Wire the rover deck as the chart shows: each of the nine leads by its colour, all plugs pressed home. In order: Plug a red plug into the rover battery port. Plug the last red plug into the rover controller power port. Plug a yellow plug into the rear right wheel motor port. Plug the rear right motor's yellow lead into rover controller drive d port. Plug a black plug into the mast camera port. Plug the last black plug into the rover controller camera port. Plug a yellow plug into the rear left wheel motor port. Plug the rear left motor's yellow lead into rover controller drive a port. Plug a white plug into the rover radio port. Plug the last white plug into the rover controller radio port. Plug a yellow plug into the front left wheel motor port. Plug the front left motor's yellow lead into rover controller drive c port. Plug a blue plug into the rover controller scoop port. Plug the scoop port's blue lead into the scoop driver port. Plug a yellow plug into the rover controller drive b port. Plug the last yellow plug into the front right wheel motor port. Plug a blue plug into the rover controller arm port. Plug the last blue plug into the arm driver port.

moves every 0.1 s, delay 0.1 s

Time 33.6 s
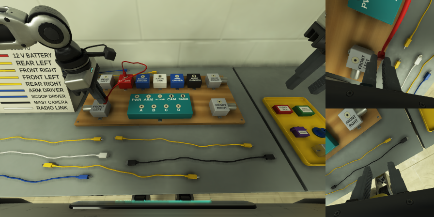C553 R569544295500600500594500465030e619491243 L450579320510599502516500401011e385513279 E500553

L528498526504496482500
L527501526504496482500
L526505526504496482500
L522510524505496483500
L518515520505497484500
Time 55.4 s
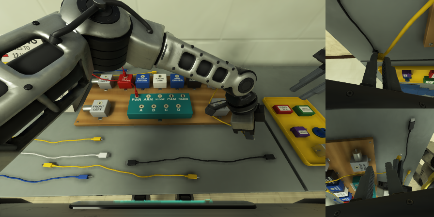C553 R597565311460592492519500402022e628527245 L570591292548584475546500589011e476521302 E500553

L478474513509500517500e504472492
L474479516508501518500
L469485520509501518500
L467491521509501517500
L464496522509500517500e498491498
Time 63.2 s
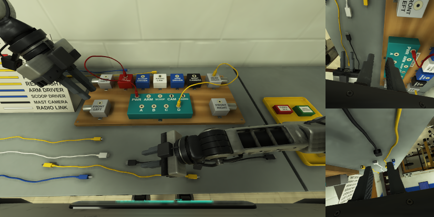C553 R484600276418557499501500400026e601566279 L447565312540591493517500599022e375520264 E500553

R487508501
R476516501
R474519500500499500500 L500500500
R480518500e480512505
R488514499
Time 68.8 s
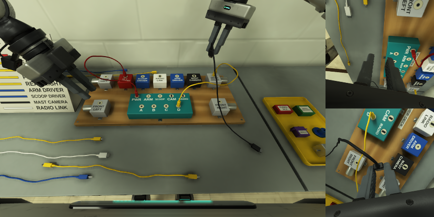C553 R542555352481597483435500576016e588518300 L447565312540591493517500599022e375520264 E500553

R504516523496517507500
R501521522496517507500
R499523520496517507500
R498526518497517508500
R497527518498517508500
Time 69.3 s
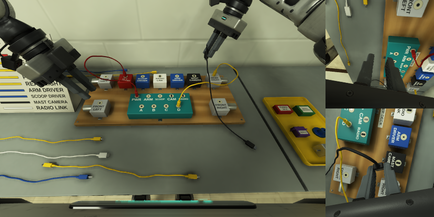C553 R543565364463591484462500593016e583524303 L447565312540591493517500599022e375520264 E500553

R496528517498517508500
R495529517498517508500
R495530516499517508500
R495530515500515508500
R498528509500510505500
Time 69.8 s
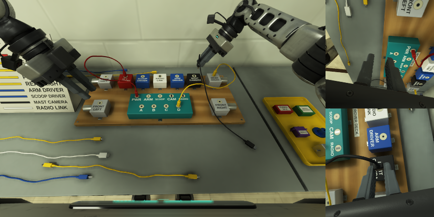C553 R540581373446584496493500600016e581534304 L447565312540591493517500599022e375520264 E500553

R499524504
R500514501
hold
hold
hold
R499504500
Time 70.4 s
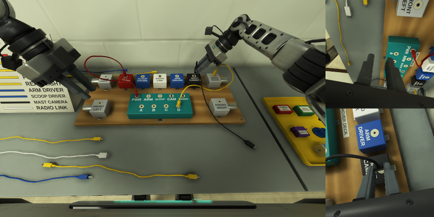C553 R540590374443582499499500600016e580539303 L447565312540591493517500599022e375520264 E500553

R499509500
R500508500
hold
hold
hold
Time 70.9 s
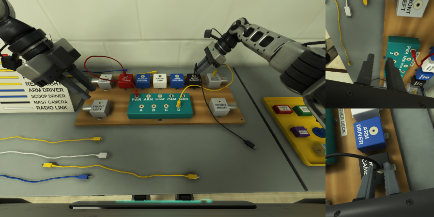C553 R540592375443582499499500600016e579540303 L447565312540591493517500599022e375520264 E500553

R499501500
R499503500
R500507500
R500508500
R500507500
hold
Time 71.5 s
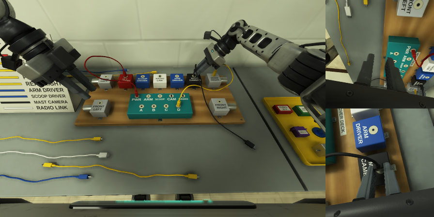C553 R540594375443582500499500600016e579541304 L447565312540591493517500599022e375520264 E500553

hold
R500508500
R499511500
R499513500
R499515500
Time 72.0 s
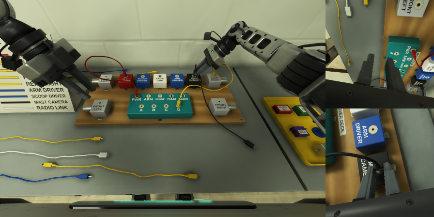C553 R540594375442582500499499600016e578542304 L447565312540591493517500599022e375520264 E500553

hold
hold
hold
R500505500
R500499500
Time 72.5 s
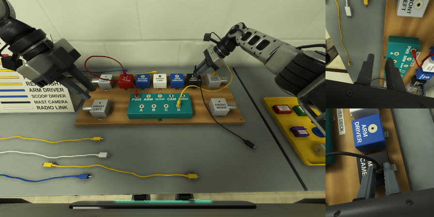C553 R540595375442582500499499600016e578542304 L447565312540591493517500599022e375520264 E500553

R500498500
hold
hold
hold
R500498500500500500511 L517502498500501498500
L536504496499502496500
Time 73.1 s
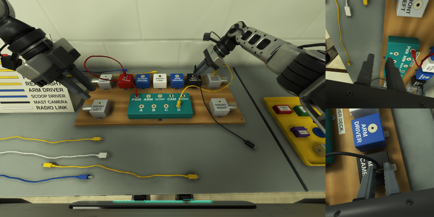C553 R540595374443582499499500600016e578542303 L447565312540591493517500599022e375520264 E500553

L548504494499502495500
L553504494499501494500
L555502493499501494500
R502498500 L555501493499502494521e525495533
R510487500 L555500493499502493500e528494532
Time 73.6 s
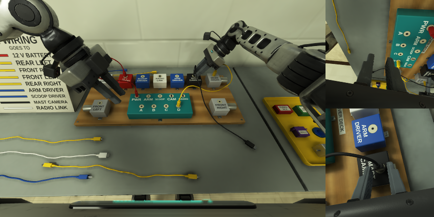C553 R540594375444583499499500600027e579541304 L472566309548587490520500598022e384519278 E500553

R519473500 L555499494499502493500
R525463500 L555499493499502493500
R528459500 L556499493499502493500
R530458499500502500500 L556499494499501494500
R531459496500504499494 L555498494499501494500e540498524
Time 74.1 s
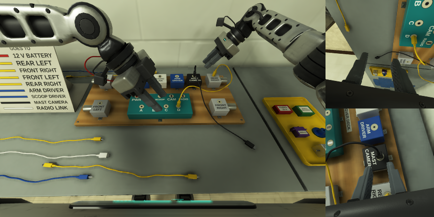C553 R550580375443582499499500600027e583534303 L502567305557581486524500597043e401518295 E500553

R532463487500507496500 L555498493499502493500e542500521
R532469478499510495500 L555499494499502493500e544505519
R531479467499511495500 L556499494498501493500e544505516
R529489460499511494500 L555499494498501493500
R527496456499511494500 L554504493499502494500
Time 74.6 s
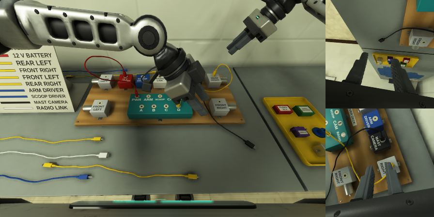C553 R567562366450586507514500599021e603527291 L532566301565574481527500596043e424518306 E500553

R526499455498511495500 L552512494499502494500
R527501454498511495500 L545524495499501493500
R527501454498511495500 L537535496499501493500
R526501454497511495500 L530543497498502493500
R526502455497510495500 L525547497498502494500
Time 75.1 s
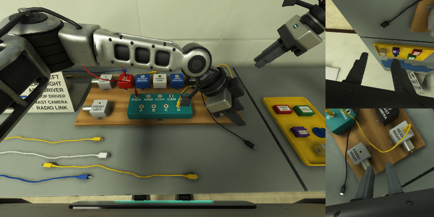C553 R582561341461591515534499594021e622526265 L557575297572565477531500595043e446530309 E500553

R526503455497510496500 L521546498499501494500
R526505456497510496500 L519542497499501495500e516537489
R523509461497509496500 L516533497
R518511468497508497500 L512524497
R510507482 L506513499
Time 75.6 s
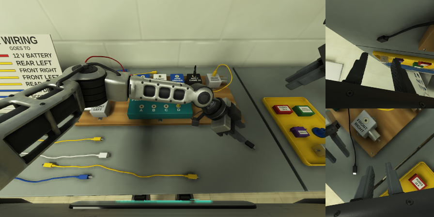C553 R595563318472595517552499586021e629527240 L569598295577558472534500594043e456551305 E500553

R503502494499501499500
hold
L500500500
L502501499
L513506496500499500500
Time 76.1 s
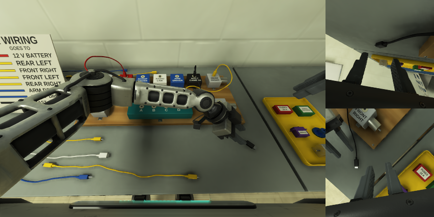C553 R597565313475595517555500584021e629527235 L570601295577558473533500594043e458553303 E500553

L523512493
L525515492500499500500
L520516493
L513513496
L507510498
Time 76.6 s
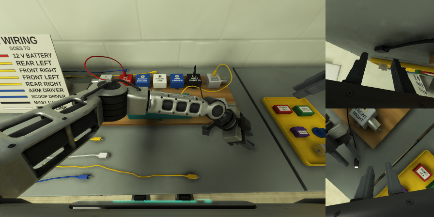C553 R597565313475595517555500584021e629527235 L580607291577558473532500595043e468558299 E500553

L503506499
hold
hold
L499500501500499500460
L499500501500499500460
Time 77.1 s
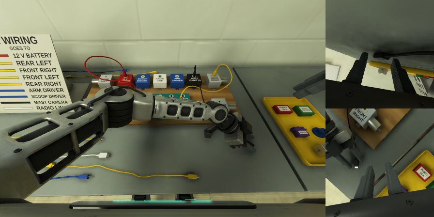C553 R597565313475595517555500584021e629527235 L582610291577558474532500595043e470560297 E500553

L500500500500500500465
hold
hold
L500504500
L500509500
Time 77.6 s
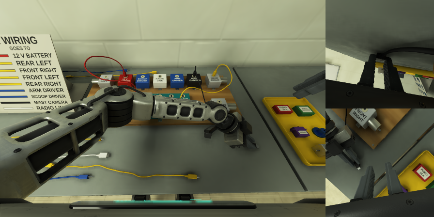C553 R597565313475595517555500584021e629527235 L582610291578558474532500595016e470560297 E500553

L500509500
hold
hold
L494496499501504503500
L489483497502508506500
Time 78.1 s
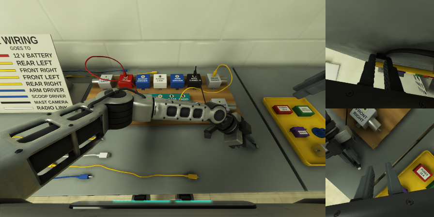C553 R598565313475595517555500584021e629527235 L582610291578556474532500595016e470561296 E500553

L486472495503512506500e497472514
L483471492504515507500e499471512
R500500500 L482473493504516508500
L482473494504517508500
L482472496505517508500
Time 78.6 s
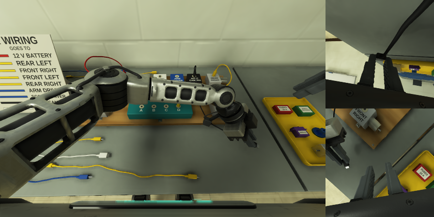C553 R597565313475595517555500584021e629527235 L574598288564567462552500586016e469549302 E500553

L482472497506517508500
L482473498506517507500
L482473500506517506500
L482473502507516506500
L482472503508516506500
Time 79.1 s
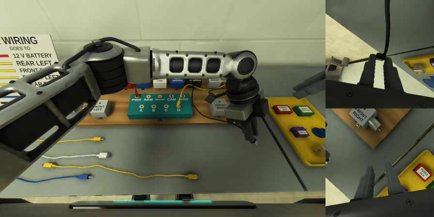C553 R597565313475595517555500584021e629527235 L564583287540579453576500565016e471536304 E500553

L482472504508517505500
L483473505507517505500
L483473507508517505500e506474496
L483473508508516504500e504473496
L482474511508516503500
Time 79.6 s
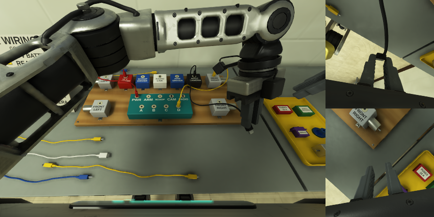C553 R598565313475595517555500584021e629527235 L555568290518589457592500538016e473523303 E500553

L480476514509517503500
L477480517509517502500
L474484520509516501500
L472489523509516501500
L472493524509517501500
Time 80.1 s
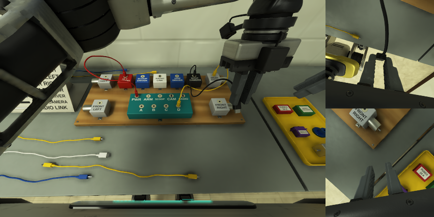C553 R597565313475595517555500584021e629527235 L543556298503595469600499509016e471512303 E500553

L473497524509517500500
L474499525510516499500
L475500526509516499500
L476501526509516498500e478494504
L478501525509516498500
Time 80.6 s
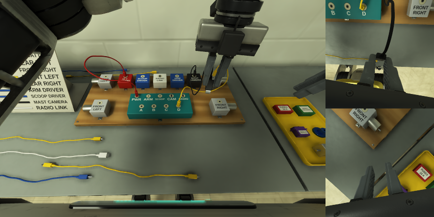C553 R598565313475595517555500584021e629527235 L529554311497599486597500477016e460509305 E500553

L479500524509517497500
L480500524508517497500
L481500524508516496500
L482500523508516495500
L483500522508516495500
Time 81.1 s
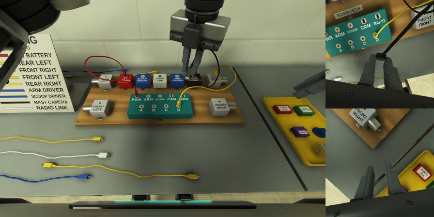C553 R598565313475595517555500584021e629527235 L517554325501600503586500449016e447509307 E500553

L484500522507516494500
L485501521506517494500
L486504519506517494500
L487507518506516493500
L489512515506516492500
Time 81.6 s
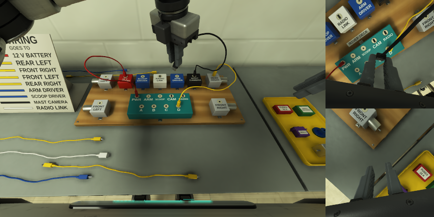C553 R598565313475595517555500584021e629527235 L509555336515598513566500425016e433513307 E500553

L491516513505516492500e476516497
L495520510505517492500
L498523507504517492500
L501526504503516492500
L502526501503516491500
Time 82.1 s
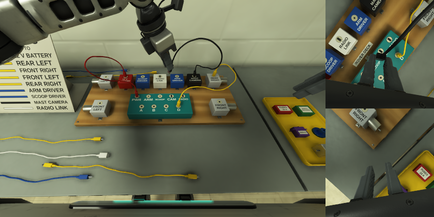C553 R598565313475595517555500584021e629527235 L505564342534593514539500408016e421524306 E500553

L504527499503516491500
L505527497502516491500
L505528495501516491500
L505528494501515491500
L503527496501510494500
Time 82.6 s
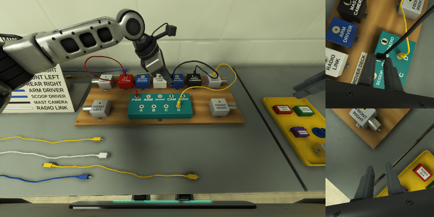C553 R598565313475595517555500584021e629527235 L507579342552585505510500400016e416538303 E500553

L501523498e500510498
L500514500
hold
hold
hold
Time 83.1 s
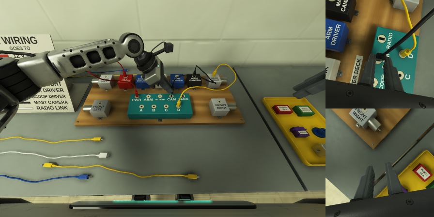C553 R598565313475595517555500584021e629527235 L508589341557582501501500400016e415544302 E500553

hold
L500505500
L499510500
L499508500
hold
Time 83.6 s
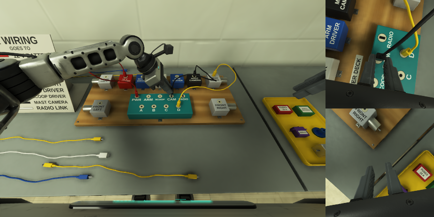C553 R597565313475595517555500584021e629527235 L508591340557582501501500400016e416545302 E500553

L500500500
hold
hold
L500502500
L500504500
L500506500
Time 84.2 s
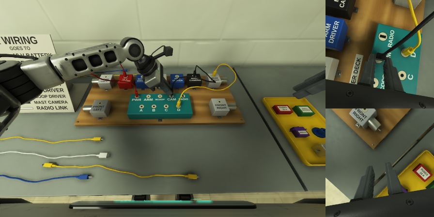C553 R597565313475595517555500584021e629527235 L508592341557582501501500400016e416546302 E500553

L500508500
hold
hold
L500505500
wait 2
L500508500
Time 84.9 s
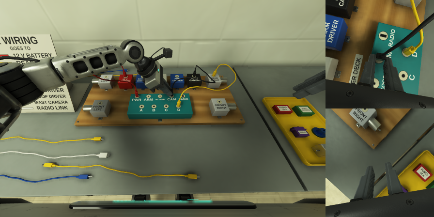C553 R598565313475595517555500584021e629527235 L508593341557582501501500400016e416547302 E500553

L500510500
L500512500
L500514500499500502500
L500512500
hold
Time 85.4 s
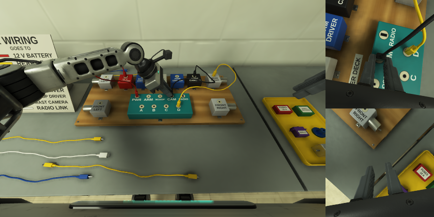C553 R598565313475595517555500584021e629527235 L508595341558582501501500400016e416548301 E500553

hold
L500504500
L499499500
L499498500
hold
hold
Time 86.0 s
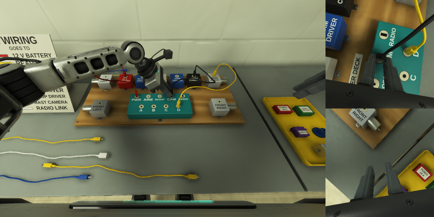C553 R597565313475595517555500584021e629527235 L508594341556583500501500400016e416547301 E500553

hold
L499498500500500500511
hold
hold
hold
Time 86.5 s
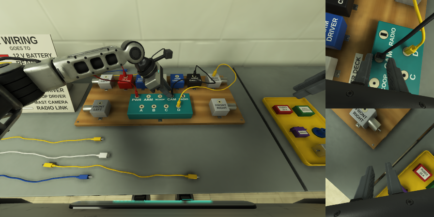C553 R598565313475595517555500584021e629527235 L507594341556583501501500400027e416547301 E500553

L499498500
L491486500
L481472500
L474462499
L470458499e478478493
L467457498500500503500
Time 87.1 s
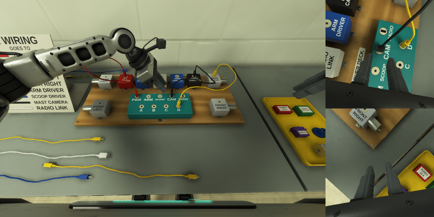C553 R597565313475595517555500584021e629527235 L500583341556583501501500400027e410542300 E500553

L464460497500500505500
L459469494499501509500
L452478491499501512500
L448489487499501514500
L445497485500500514494e475487480
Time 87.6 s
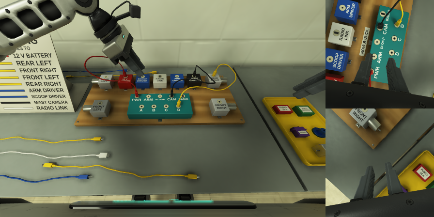C553 R597565313474595517555500584021e629527235 L479565338546589501501500400027e398531294 E500553

L444501484500500514500e476489477
L444502484499500514500e477492476
L445502484499501514500e480495477
L445501485499501514500e481496476
L444501485500500514500e481496473
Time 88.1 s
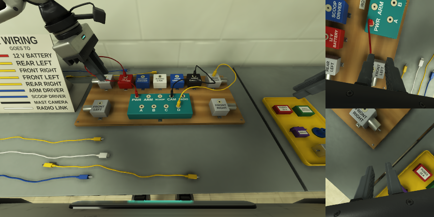C553 R597565313474595517555500584021e629527235 L449564330522598500501500400021e386526282 E500553

L444501484500500514500
L444501484499500514500
L445500484499501514500
L445500485499501514500
L445500485500500514500
